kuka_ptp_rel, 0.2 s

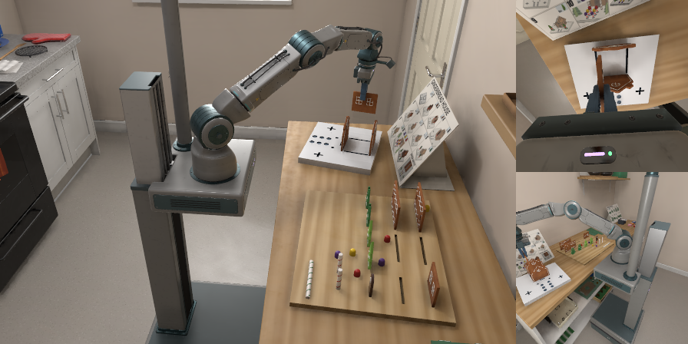R joints -31 55 25 51 -21 77 66, 563 451 227, 0 0 -100, -25 -97 0, 6. Torso joints 606. Base. Camera 359 -1272 984, -10 83 -55, 99 11 -1

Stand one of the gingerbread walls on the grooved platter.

PTP_REL {A1 -1.13, A2 3.18, A3 -0.49, A4 -1.89, A5 -0.40, A6 -1.49, A7 -0.33}
GRIP(3.9)
